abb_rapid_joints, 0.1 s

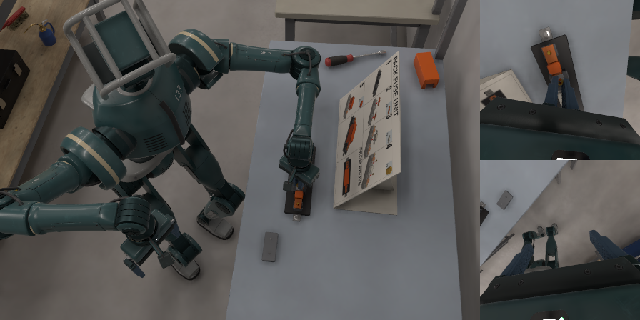R joints -17 129 39 106 -50 94 -144, 373 -297 333, 0 0 -100, 0 -100 0, 110. L joints 79 39 -83 101 -98 92 151, 459 156 70, 0 0 -100, -100 1 0, 9. Torso joints 403. Base. Camera 829 -428 1392, -37 35 -86, 78 62 -8
T_ROB_R: MoveAbsJ [-16.9,128.8,38.8,106.1,-49.8,93.7,-143.6], vmax, fine, tool0;
T_ROB_R: g_MoveTo 110.0;
T_ROB_L: MoveAbsJ [78.8,39.2,-82.8,101.2,-98.3,91.9,150.9], vmax, fine, tool0;
T_ROB_L: g_MoveTo 9.1;
Set_torso [403.4];
Set_base [0.0,0.0,0.0];

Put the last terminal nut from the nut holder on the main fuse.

T_ROB_L: MoveAbsJ [78.2,40.5,-82.8,101.6,-99.0,91.0,150.5], vmax, fine, tool0;
T_ROB_L: g_MoveTo 0.0;
